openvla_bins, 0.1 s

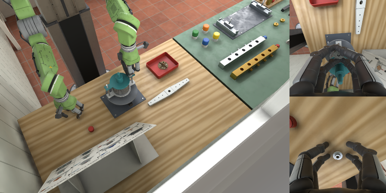R -353 80 989, 1 52 85, -100 -7 5, 43, tips 19 -29 147, 18 29 146, -18 30 146, -18 -29 146. L -64 -115 916, 0 52 85, 50 74 -45, 0, tips 21 -2 143, 18 -9 149, -18 3 144, -18 11 149. Base. Camera 901, 0 -52 -85

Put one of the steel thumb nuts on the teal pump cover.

128 128 128 128 128 128 86 128 128 128 128 128 128 128 128 128 128 128 128 128 129 128 127 150 166 0 128 128 128 128 128 128 128 128 128 128 128 128 128 128 128
